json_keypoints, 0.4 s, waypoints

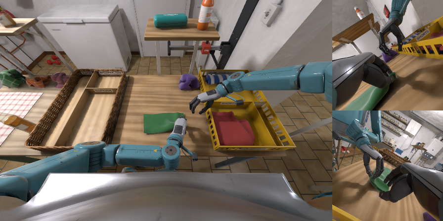R 436 -163 91, -25 27 -93, 4 96 27, 27, tips 15 26 124, 21 68 125, 4 68 125. L 376 -90 46, 44 -24 -86, -87 11 -48, 2, tips 17 -40 123, 21 -58 125, 4 -57 124. Base. Head 0 57. Camera 127 0 582, 54 0 -84, 0 -100 0
{"right": {"points": [466.4, -195.2, 202.4, 435.1, -185.6, 84.6, 437.1, -140.1, 97.2], "thumb": [14.8, 25.8, 124.4], "index": [21.2, 68.0, 125.3], "middle": [3.8, 68.2, 125.4]}, "left": {"points": [322.5, -61.2, 149.4, 365.9, -89.3, 40.6, 385.2, -91.7, 51.1], "thumb": [16.6, -40.1, 122.6], "index": [21.4, -57.8, 124.6], "middle": [4.1, -56.6, 124.5]}, "base": [0.0, 0.0, 0.000], "head": [0.001, 1.000]}

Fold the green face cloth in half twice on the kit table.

{"right": {"points": [466.1, -195.0, 202.4, 434.7, -185.3, 84.6, 436.7, -140.1, 97.2], "thumb": [15.0, 25.8, 124.4], "index": [21.2, 67.6, 125.3], "middle": [3.9, 67.7, 125.3]}, "left": {"points": [307.1, -55.5, 154.2, 367.0, -89.7, 55.5, 383.0, -90.4, 67.5], "thumb": [16.5, -45.2, 120.9], "index": [21.0, -52.2, 122.5], "middle": [4.1, -55.4, 123.7]}, "base": [0.0, -0.1, 0.000]}
